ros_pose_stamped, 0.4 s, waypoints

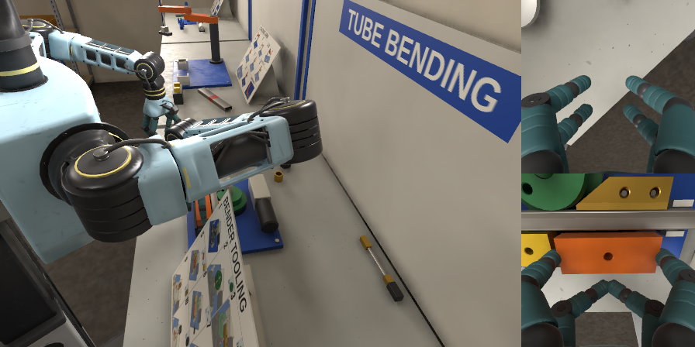R 304 1 83, 0 0 -100, -52 -85 0, 95, tips 19 -55 131, 19 56 132, -19 5 125, -19 -5 125. L 382 285 149, 0 0 -100, -99 -14 0, 36, tips 19 26 131, 19 -26 131, -19 -26 131, -19 26 131. Base. Camera 0 -564 685, 55 57 -62, 73 -69 2
right_pose: {position: {x: 0.3041, y: 0.0012, z: 0.0832}, orientation: {x: 0.962, y: -0.272, z: 0.001, w: 0.002}}
right_gripper: {position: 0.0952}
right_thumb: {thumb_x: 0.0189, thumb_y: -0.0552, thumb_z: 0.1308}
right_index: {index_x: 0.0186, index_y: 0.0562, index_z: 0.1318}
right_middle: {middle_x: -0.0186, middle_y: 0.0054, middle_z: 0.1254}
right_ring: {ring_x: -0.0186, ring_y: -0.0049, ring_z: 0.1254}
left_pose: {position: {x: 0.3819, y: 0.2850, z: 0.1485}, orientation: {x: -0.754, y: 0.656, z: -0.001, w: 0.001}}
left_gripper: {position: 0.0357}
left_thumb: {thumb_x: 0.0186, thumb_y: 0.0260, thumb_z: 0.1311}
left_index: {index_x: 0.0186, index_y: -0.0259, index_z: 0.1309}
left_middle: {middle_x: -0.0186, middle_y: -0.0262, middle_z: 0.1308}
left_ring: {ring_x: -0.0186, ring_y: 0.0261, ring_z: 0.1310}
base: {forward: 0.0000, left: 0.0000, turn_left: 0.000}

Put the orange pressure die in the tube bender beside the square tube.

right_pose: {position: {x: 0.3041, y: 0.0011, z: 0.0723}, orientation: {x: 0.962, y: -0.272, z: 0.006, w: 0.006}}
right_gripper: {position: 0.0803}
right_thumb: {thumb_x: 0.0188, thumb_y: -0.0251, thumb_z: 0.1305}
right_index: {index_x: 0.0186, index_y: 0.0103, index_z: 0.1280}
right_middle: {middle_x: -0.0186, middle_y: -0.0121, middle_z: 0.1148}
right_ring: {ring_x: -0.0186, ring_y: 0.0125, ring_z: 0.1147}
left_pose: {position: {x: 0.3816, y: 0.2851, z: 0.1486}, orientation: {x: -0.754, y: 0.656, z: -0.001, w: 0.002}}
left_gripper: {position: 0.0351}
left_index: {index_x: 0.0186, index_y: -0.0255, index_z: 0.1308}
left_middle: {middle_x: -0.0186, middle_y: -0.0263, middle_z: 0.1307}
left_ring: {ring_x: -0.0186, ring_y: 0.0255, ring_z: 0.1313}
base: {forward: 0.0002, left: -0.0004, turn_left: 0.000}
